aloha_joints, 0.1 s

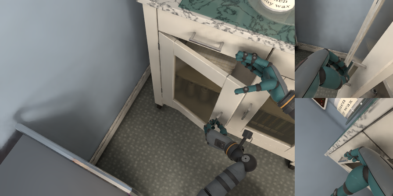R joints 44 13 -18 120 -159 60 -82, 536 -19 838, 46 89 0, 88 -45 12, 96, tips 15 -12 123, 21 106 124, 4 106 125, -13 107 122, -28 104 102. L joints 35 11 -69 95 -26 -88 148, 520 0 469, 72 -38 -58, -46 -89 0, 4, tips 14 -38 124, 20 -57 125, 4 -57 126, -12 -51 122, -28 -53 109. Torso joints 330. Camera 237 297 1475, 43 -5 -90, -29 -95 -8
[0.607, 0.194, -1.197, 1.658, -0.450, -1.545, 2.576, 0.04, 0.014, -0.038, 0.124, 0.020, -0.057, 0.125, 0.004, -0.057, 0.126, -0.012, -0.051, 0.122, -0.028, -0.053, 0.109, 0.771, 0.226, -0.317, 2.086, -2.775, 1.046, -1.426, 1.00, 0.015, -0.012, 0.123, 0.021, 0.106, 0.124, 0.004, 0.106, 0.125, -0.013, 0.107, 0.122, -0.028, 0.104, 0.102, 0.330]

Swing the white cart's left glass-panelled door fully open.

[0.554, 0.404, -1.186, 1.858, -0.426, -1.509, 2.585, 0.00, 0.017, -0.055, 0.118, 0.020, -0.048, 0.121, 0.005, -0.050, 0.123, -0.012, -0.051, 0.122, -0.028, -0.053, 0.109, 0.773, 0.225, -0.317, 2.085, -2.776, 1.048, -1.425, 1.00, 0.015, -0.012, 0.123, 0.021, 0.106, 0.124, 0.004, 0.106, 0.125, -0.013, 0.107, 0.122, -0.028, 0.104, 0.102, 0.330]
